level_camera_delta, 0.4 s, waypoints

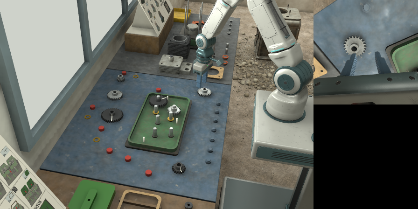R 221 969 1476, 0 100 0, -57 0 -82, 41. Base. Camera 1039, 0 60 80, 100 -1 0

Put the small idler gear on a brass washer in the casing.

R523537526500500500500 B500500500
